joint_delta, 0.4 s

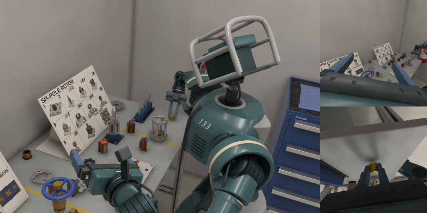R joints 92 128 -119 75 -53 83 49, 68 -602 30, 24 53 -81, -92 38 -2, 23. L joints 45 40 16 103 -68 88 -41, 443 272 446, 36 -93 -7, -91 -33 -27, 110. Torso joints 375. Base. Camera 435 916 948, -17 -86 -49, -99 14 9

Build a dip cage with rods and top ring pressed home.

R639441361306591641427477 L496499502501500500498500 T502 B500500500
